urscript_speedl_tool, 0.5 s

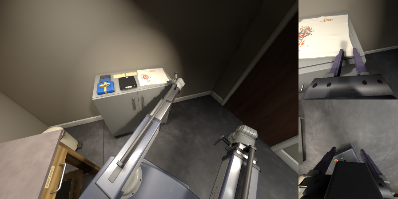R 481 703 235, 0 100 0, 50 0 -87, 80. L 209 588 859, -15 52 84, 99 0 17, 30. Camera 1406, 0 70 71, 100 0 0

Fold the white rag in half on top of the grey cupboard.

speedl(in_tool([0.000, 0.000, 0.000, 0.00, 0.00, 0.00]), a=5) # right
rq_move(0) # right
speedl(in_tool([-0.002, -0.007, 0.000, 0.00, -0.02, 0.00]), a=5) # left
rq_move(191) # left
